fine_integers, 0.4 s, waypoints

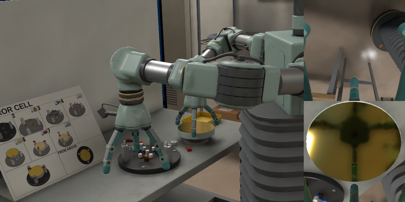R 314 -370 55, 0 1 -100, -74 67 0, 142, tips 0 -93 140, 81 47 140, -80 46 140. L 535 284 213, 0 0 -100, 0 -100 0, 142, tips 0 82 147, 71 -41 147, -71 -41 147. Base. Camera 491 1294 647, 0 -96 -27, -100 2 -6
31394,-37012,5487,-12768,28655,60,14210,0,-9287,13981,8094,4660,13967,-8034,4612,14017,53522,28360,21313,-31414,-3,34,14210,0,8200,14657,7110,-4105,14652,-7109,-4104,14653,0,0,0

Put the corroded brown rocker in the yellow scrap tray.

35097,-32378,12176,-12779,28661,45,13860,0,-7812,14661,6572,3813,14694,-6473,3719,14643,53475,28332,21351,-31421,-3,44,14210,0,8202,14656,7110,-4105,14652,-7110,-4104,14652,-14,-13,3
